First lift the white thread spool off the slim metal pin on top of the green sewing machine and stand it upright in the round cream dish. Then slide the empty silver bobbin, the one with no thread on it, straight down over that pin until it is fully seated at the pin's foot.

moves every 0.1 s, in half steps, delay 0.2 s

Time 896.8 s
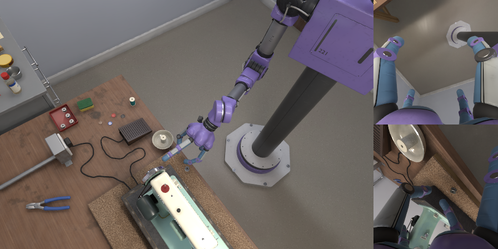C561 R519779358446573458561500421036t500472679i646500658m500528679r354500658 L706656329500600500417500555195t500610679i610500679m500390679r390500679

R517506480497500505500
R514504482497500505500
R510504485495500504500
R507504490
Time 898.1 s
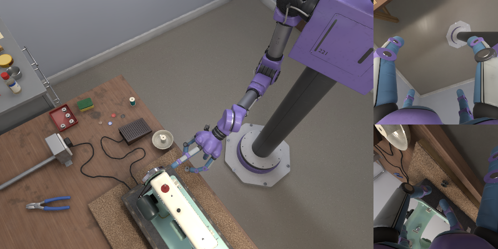C561 R525781351441567455561500421036t500472679i646500658m500528679r354500658 L706656329500600500417500555195t500610679i610500679m500390679r390500679

R500506500497500501500t500499501i502500498m500502501r498500498
R500508500t500497501
R500510500
R500510500
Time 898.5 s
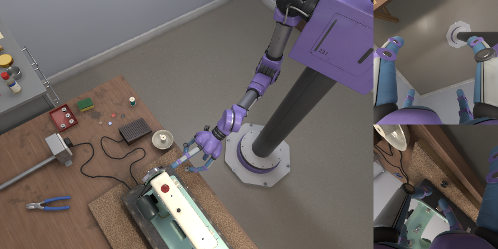C561 R525782351441567455561500421031t500474678i645500658m500525678r355500658 L706656329500600500417500555195t500610679i610500679m500390679r390500679

R500512500499500502500
R500512500
R502512501
R502512501
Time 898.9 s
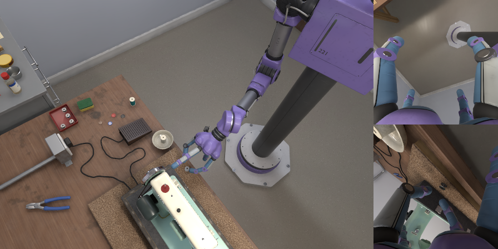C561 R525784350440566454561500421034t500473679i646500657m500527679r354500657 L706656329500600500417500555195t500610679i610500679m500390679r390500679

R502512501499500502500
R500512500
R500512500
R501512498497500501500
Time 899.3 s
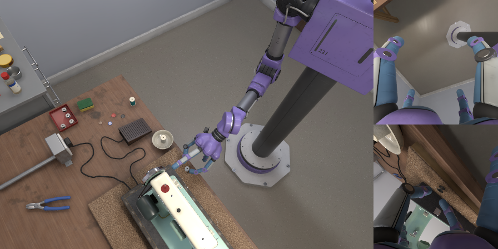C561 R525787350440565454561500421034t500473679i646500657m500527679r354500657 L706656329500600500417500555195t500610679i610500679m500390679r390500679

R501512498
R501512498
R498510499
R498508499499500502500
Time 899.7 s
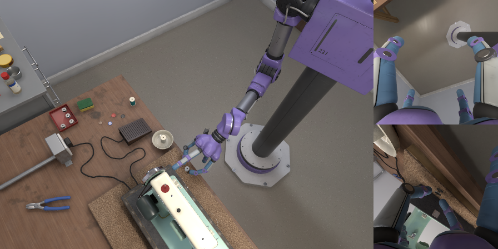C561 R526790350440565453561499421034t500473679i646500657m500527679r354500657 L706656329500600500417500555195t500610679i610500679m500390679r390500679

hold
R500504500
hold
hold
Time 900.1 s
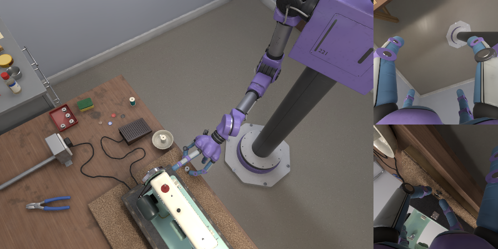C561 R525791350439564453561499421034t500473679i646500657m500527679r354500657 L706656329500600500417500555195t500610679i610500679m500390679r390500679

hold
Rt500501500i499500501m500499500
R501502498t500504498i496500503m500494497r503500503
Rt500501500i500500501m500499500r500500501
Rt500502499i499500501m500496498r502500502
Rt500504498i495500504m500493497r506500505
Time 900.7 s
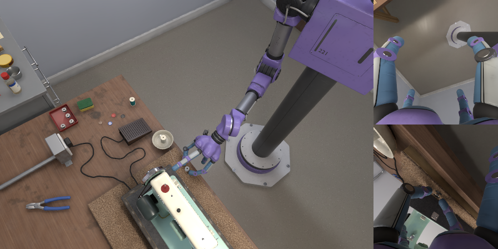C561 R525792350439564453561499421028t500475678i644500659m500524677r355500658 L706656329500600500417500555195t500610679i610500679m500390679r390500679

Rt500500501i501500499m500500501r500500499
Rt500499501i502500499m500502501
Rt500498502i504500497m500504503
R500502500t500501500i501500499m500499500
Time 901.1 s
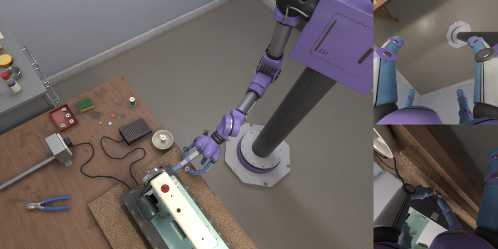C561 R525792350439564453561499421022t500478677i642500661m500520676r361500664 L706656329500600500417500555195t500610679i610500679m500390679r390500679

Rt500500501m500501501
R500504500r494500494
Ri501500499
R499504502
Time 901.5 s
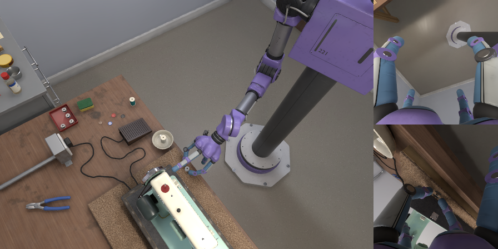C561 R525792350439564453561499421027t500476679i645500658m500523678r360500663 L706656329500600500417500555195t500610679i610500679m500390679r390500679

hold
R500500500
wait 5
Rt500501499m500499500
Rt500505500m500496500
Rm500495500
Rt500505500m500495500
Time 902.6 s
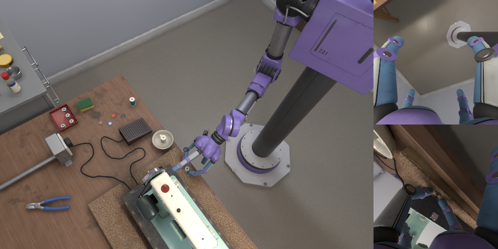C561 R525792350439564453561500421027t500476679i646500657m500523679r360500663 L706656329500600500417500555195t500610679i610500679m500390679r390500679

Rt500505500m500495500
Rt500505500m500495500
Rt500502498i499500501m500496497r495500495
Rt500505496i495500504m500491494r497500498
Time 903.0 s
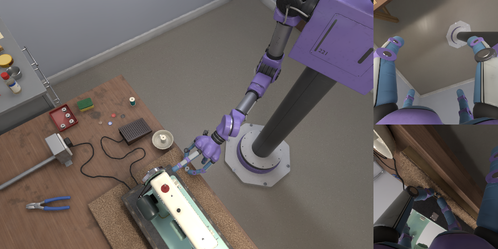C561 R525792350439564453561500421017t500482679i646500657m500519679r360500663 L706656329500600500417500555195t500610679i610500679m500390679r390500679

Rt500506495i492500506m500489493r502500502
Rt500504498i492500506m500494497r505500504
Rt500503498i493500506m500496498r505500504
Ri495500504
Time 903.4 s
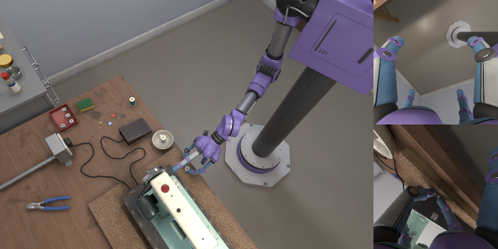C561 R525792350439564453561500421015t500482679i641500661m500517678r359500662 L706656329500600500417500555195t500610679i610500679m500390679r390500679

Ri494500505
Ri493500505
hold
hold
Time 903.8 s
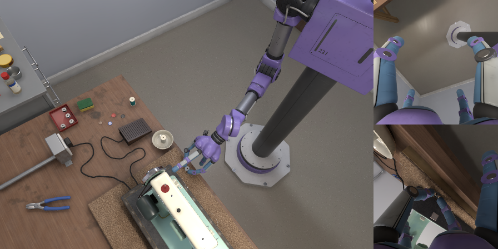C561 R525792350439564453561499421016t500482678i634500667m500518678r364500666 L706656329500600500417500555195t500610679i610500679m500390679r390500679

hold
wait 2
R500498500
hold
R500496500
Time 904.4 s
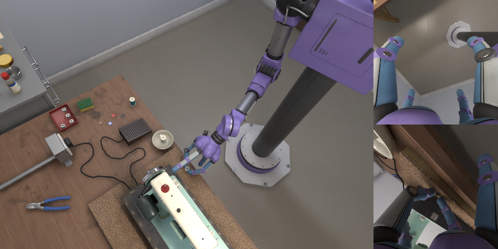C561 R525792350439564453561499421016t500482678i629500671m500518678r364500666 L706656329500600500417500555195t500610679i610500679m500390679r390500679

R500492500
R500490500
R502488501
R502484501
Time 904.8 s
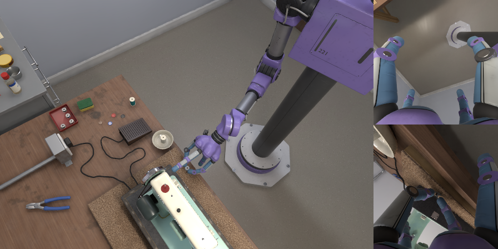C561 R525791350439564453561500421016t500482678i629500671m500518678r364500666 L706656329500600500417500555195t500610679i610500679m500390679r390500679

R500480500
R500480500
R500480500
R498482499
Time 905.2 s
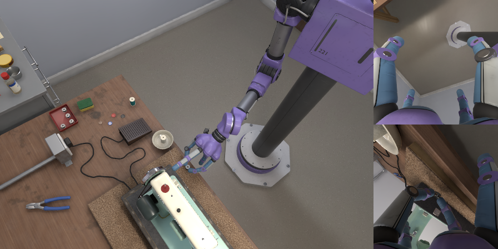C561 R525787350439564453561499421016t500482678i629500671m500518678r364500666 L706656329500600500417500555195t500610679i610500679m500390679r390500679

R498486499
R500490500
hold
hold
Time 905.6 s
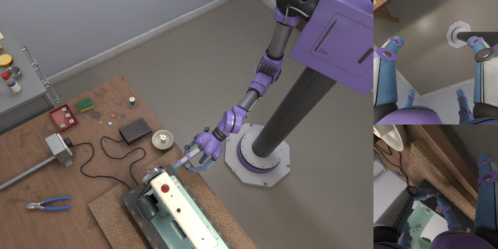C561 R525784350439564453561499421016t500482678i629500671m500518678r364500666 L706656329500600500417500555195t500610679i610500679m500390679r390500679

hold
R500496500
R499492502
R498484504
R497476505
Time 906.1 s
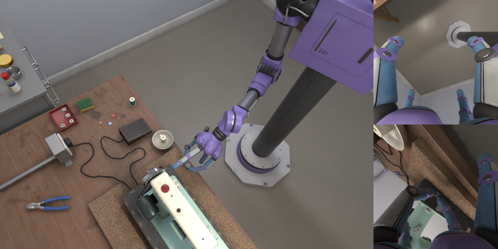C561 R525783350439564453561499421016t500482678i629500671m500518678r364500666 L706656329500600500417500555195t500610679i610500679m500390679r390500679

R495466504
R493462505
R491454504
R491450504
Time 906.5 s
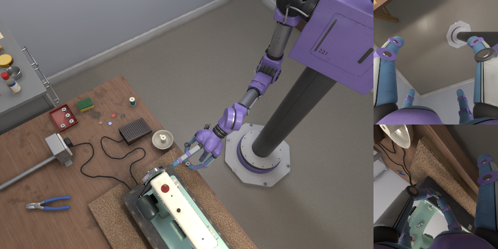C561 R525778351439564453561499421016t500482678i629500671m500518678r364500666 L706656329500600500417500555195t500610679i610500679m500390679r390500679

R490442506
R490436506
R490434506
R488432505t500503499m501495497
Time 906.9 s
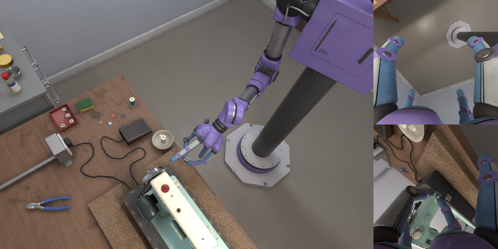C561 R523767352439564453561499421016t500482678i629500671m500518678r364500666 L706656329500600500417500555195t500610679i610500679m500390679r390500679

R486430504
R485430503
R487430500m500496498
R488428498
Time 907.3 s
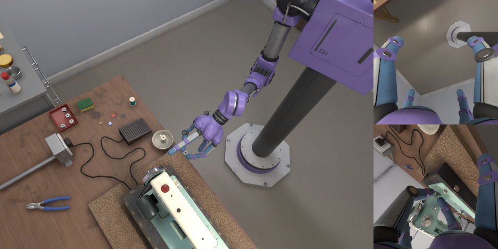C561 R521753353439564453561499421016t500482679i629500671m500518678r364500666 L706656329500600500417500555195t500610679i610500679m500390679r390500679

R489428494
R490430493
R489434490
R489436487
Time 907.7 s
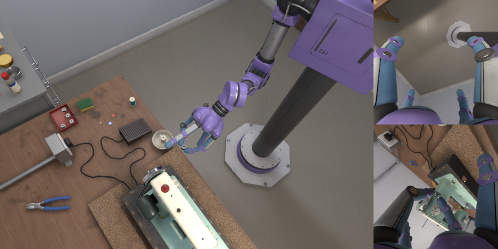C561 R518737353439564453561499421016t500482679i629500671m501518678r364500666 L706656329500600500417500555195t500610679i610500679m500390679r390500679

R487440482
R487444477
R489448474
R490450472
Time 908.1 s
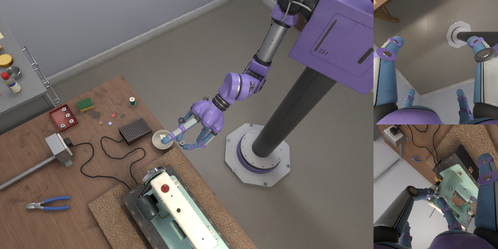C561 R516723350439564453561499421016t500482679i629500671m501518678r364500666 L706656329500600500417500555195t500610679i610500679m500390679r390500679

R489450469
R486454467
R484460467
R483464468
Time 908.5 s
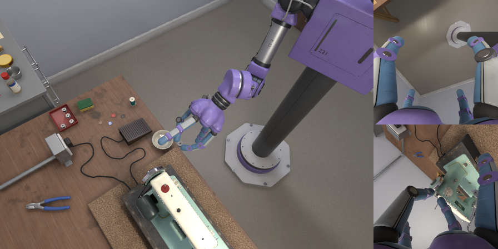C561 R513713344439564453561500421016t500482679i629500671m501518678r364500666 L706656329500600500417500555195t500610679i610500679m500390679r390500679

R484470467t500504498m499496499
R484474467
R483480464
R483482464
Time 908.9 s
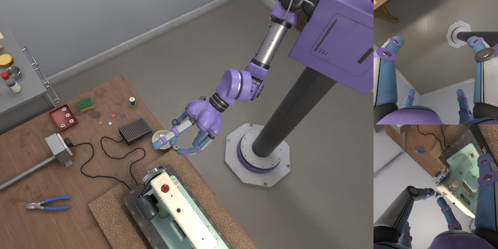C561 R510705337439564453561500421016t500482679i629500671m500518678r364500666 L706656329500600500417500555195t500610679i610500679m500390679r390500679

R482486466m500494497
R483490468t500504498i498500501m500493496r501500501
R483494468m500494497
R485494469i498500501m500494497
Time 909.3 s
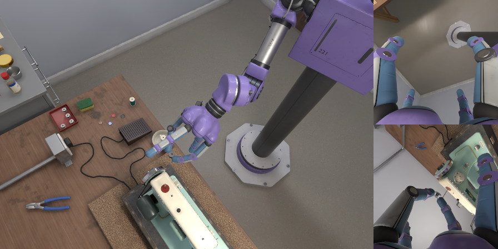C561 R506701329439564453561500421016t500482679i629500671m500518679r364500666 L706656329500600500417500555195t500610679i610500679m500390679r390500679

R485496469m500495497
R484498471i498500501m500494497
R486500475i499500500m500495497
R486498479i499500501m500494497
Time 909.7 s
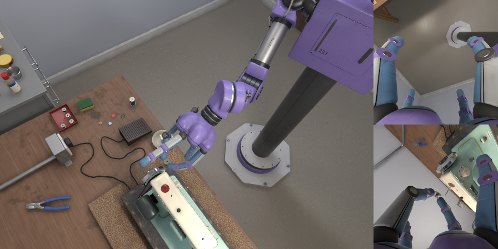C561 R503700324439564453561500420016t500482679i627500672m500518679r366500667 L706656329500600500417500555195t500610679i610500679m500390679r390500679

R489500483i499500501m500495497r501500500
R490500485t500503498i501500500m500496498r499500499
R494500490i501500499
R497500494i502500498
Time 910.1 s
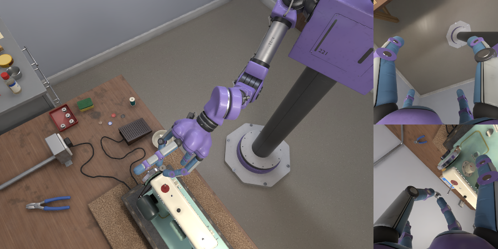C561 R499700318439564453561500421016t500482679i625500673m500518678r367500668 L706656329500600500417500555195t500610679i610500679m500390679r390500679

Rt500503499r495500496
hold
hold
R501500498
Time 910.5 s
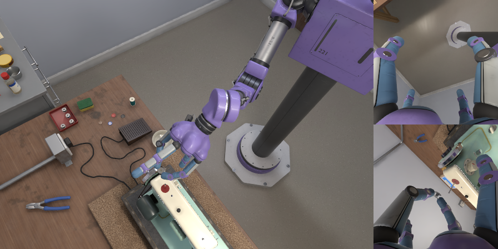C561 R498700316439564453561500421016t500482678i627500671m500518678r369500670 L706656329500600500417500555195t500610679i610500679m500390679r390500679

R501500494
R503502490
R505504487
R507506483
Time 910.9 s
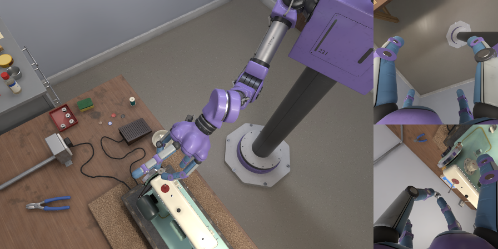C561 R498700316439564453561499421016t500482679i627500671m500518678r370500670 L706656329500600500417500555195t500610679i610500679m500390679r390500679

R508506480
R508506480
R509508482
R509508487
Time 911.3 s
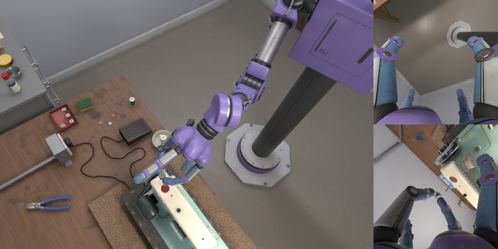C561 R500701312439564453561500421016t500482679i627500671m500518678r370500670 L706656329500600500417500555195t500610679i610500679m500390679r390500679

R507510490
R505510491
R502508492
R500506496
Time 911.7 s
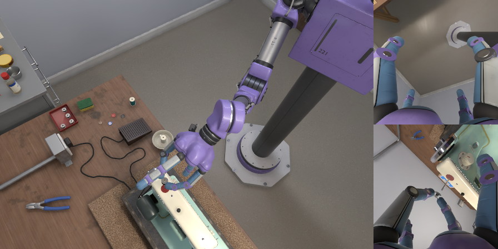C561 R502702309439564453561499421016t500482679i627500671m500518678r370500670 L706656329500600500417500555195t500610679i610500679m500390679r390500679

R501506498
R500506500
R500504500
hold
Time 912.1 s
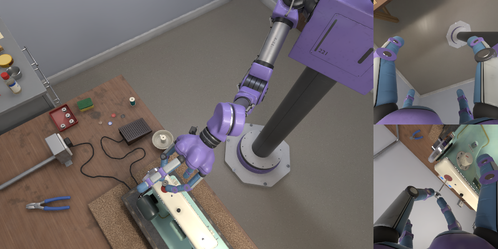C561 R502704308439564453561500421016t500482679i627500671m500518678r370500670 L706656329500600500417500555195t500610679i610500679m500390679r390500679

hold
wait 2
R502502501
hold
R500502500
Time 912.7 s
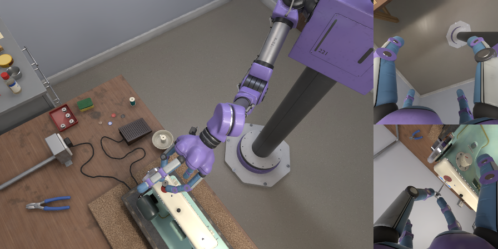C561 R502705308439564453561499421016t500482679i627500671m500518678r370500670 L706656329500600500417500555195t500610679i610500679m500390679r390500679

R500502500
R500504500
hold
hold
R500502500
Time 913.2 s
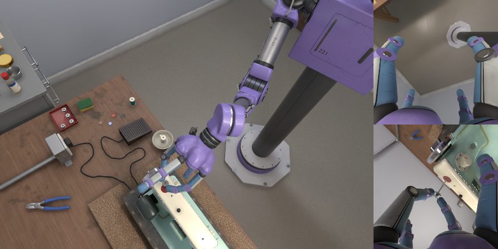C561 R502705308439564453561499421016t500482679i627500671m500518678r370500670 L706656329500600500417500555195t500610679i610500679m500390679r390500679

hold
R500502500
R501502498
hold
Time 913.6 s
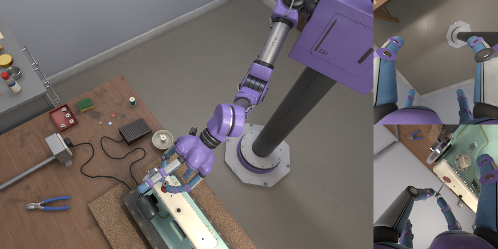C561 R502706308439564453561499421016t500482679i627500671m500518678r370500670 L706656329500600500417500555195t500610679i610500679m500390679r390500679

R500502500
hold
hold
hold
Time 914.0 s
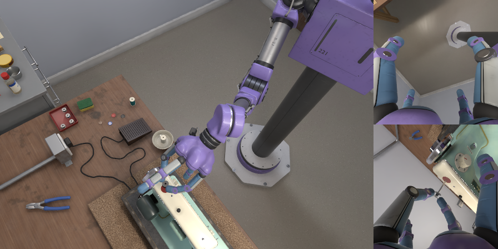C561 R502706308439564453561500421016t500482679i627500671m500518678r370500670 L706656329500600500417500555195t500610679i610500679m500390679r390500679

R499502502
R499504502
R502504501
R502502501
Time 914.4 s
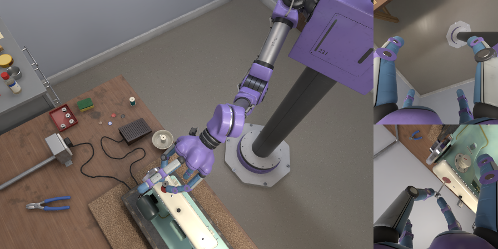C561 R502706308439564453561499421016t500482679i627500671m500518678r370500670 L706656329500600500417500555195t500610679i610500679m500390679r390500679

R500502500
R498504499
hold
R500500500
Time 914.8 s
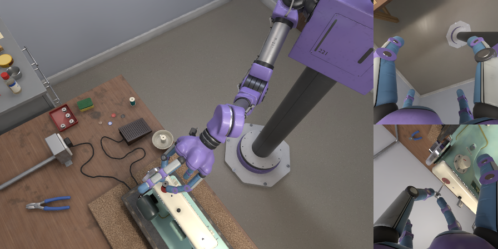C561 R502707308439564453561499421016t500482679i627500671m500518678r370500670 L706656329500600500417500555195t500610679i610500679m500390679r390500679

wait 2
R500500500
R500502500
R500504500
R502506501
R502506501
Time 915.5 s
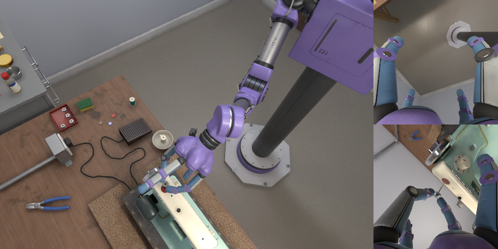C561 R502707308439564453561499421016t500482679i627500671m500518678r370500670 L706656329500600500417500555195t500610679i610500679m500390679r390500679

R500506500
R501506498
R500508500
R500508500
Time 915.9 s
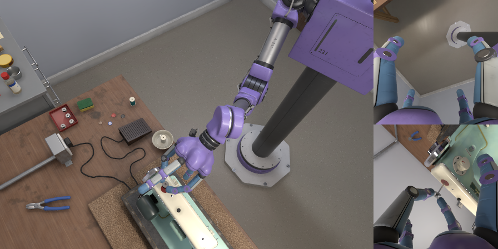C561 R502709308439564453561499421016t500482679i627500671m500518678r370500670 L706656329500600500417500555195t500610679i610500679m500390679r390500679

R498510499t500504498i501500500m501496499r494500496
R498510499
R500508500
R500506500
